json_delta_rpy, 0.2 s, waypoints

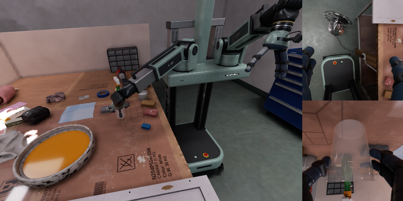R 131 -640 94, -70 -12 -71, 17 -99 0, 66, tips 0 -46 145, 12 36 146, -12 37 146. L 489 1 401, 22 -26 -94, -11 -97 24, 126, tips 0 75 145, 12 -74 147, -12 -74 147. Camera 933 -530 601, -85 12 -51, 17 98 -5

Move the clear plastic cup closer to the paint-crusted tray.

{"right": {"position": {"x": 25.3, "y": -25.3, "z": -8.3}, "rotation": {"roll": -0.1, "pitch": -0.1, "yaw": 0.1}, "grip": 0.40, "thumb": {"thumb_x": 0.0, "thumb_y": 10.1, "thumb_z": -0.7}, "index": {"index_x": 0.0, "index_y": -7.3, "index_z": -0.9}, "middle": {"middle_x": 0.0, "middle_y": -8.8, "middle_z": -1.0}}, "left": {"position": {"x": -0.1, "y": -0.1, "z": -0.1}}}
